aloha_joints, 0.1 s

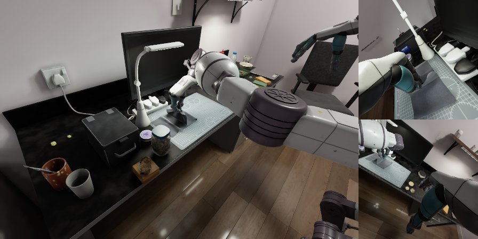R joints 152 49 -73 132 -93 101 -99, 570 -108 336, 0 0 -100, 100 0 0, 119, tips 21 -14 152, 30 130 154, 6 130 155. L joints 133 27 -96 62 63 -107 119, 963 290 74, 0 0 -100, -4 -100 0, 0, tips 17 -49 153, 26 -60 154, 6 -63 154. Torso joints 221. Camera 498 785 530, 53 -59 -61, -71 -70 6
[2.316, 0.474, -1.674, 1.087, 1.097, -1.868, 2.069, 0.00, 0.017, -0.049, 0.153, 0.026, -0.060, 0.154, 0.006, -0.063, 0.154, 2.651, 0.859, -1.266, 2.298, -1.616, 1.764, -1.732, 1.00, 0.021, -0.014, 0.152, 0.030, 0.130, 0.154, 0.006, 0.130, 0.155, 0.221]

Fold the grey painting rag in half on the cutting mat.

[2.318, 0.398, -1.665, 1.049, 1.117, -1.906, 2.109, 0.00, 0.024, -0.076, 0.143, 0.028, -0.045, 0.148, 0.007, -0.056, 0.151, 2.649, 0.860, -1.267, 2.297, -1.618, 1.762, -1.734, 1.00, 0.021, -0.014, 0.152, 0.030, 0.130, 0.154, 0.006, 0.130, 0.155, 0.222]
